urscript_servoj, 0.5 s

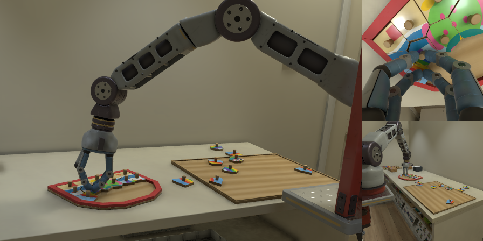R joints -50 59 72 10 45 150, 708 571 36, -4 15 -99, -30 -95 -13, 8, tips 18 -12 147, 18 11 146, -18 6 146, -18 -7 146. Torso joints 429. Camera -451 1001 478, 84 -50 -20, -49 -87 9
servoj([-0.8753, 1.0216, 1.2515, 0.1826, 0.7910, 2.6203])
rq_move(240)
set_thumb([0.018, -0.012, 0.147])
set_index([0.018, 0.011, 0.146])
set_middle([-0.018, 0.006, 0.146])
set_ring([-0.018, -0.007, 0.146])
set_torso([0.429])

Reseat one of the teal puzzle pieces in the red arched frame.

servoj([-0.9068, 1.0276, 1.1699, 0.0544, 0.9138, 2.7542])
rq_move(255)
set_thumb([0.018, -0.004, 0.143])
set_index([0.018, -0.002, 0.141])
set_middle([-0.018, -0.005, 0.141])
set_ring([-0.018, 0.004, 0.141])
